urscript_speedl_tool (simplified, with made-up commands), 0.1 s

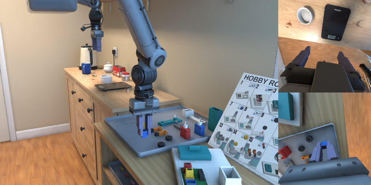R 17 371 841, 1 100 0, -94 1 -35, 19. L -279 158 1689, 0 100 0, 42 0 -91, 94. Base. Camera 441, 0 26 97, 100 0 0

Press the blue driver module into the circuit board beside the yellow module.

right: speedl(in_tool([0.241, -0.030, -0.023, 0.00, -0.01, 0.39]), a=5)
right: rq_move(255)
left: speedl(in_tool([0.000, 0.000, 0.000, 0.00, 0.00, 0.00]), a=5)
left: rq_move(0)
set_base([0.000, 0.000, 0.00])
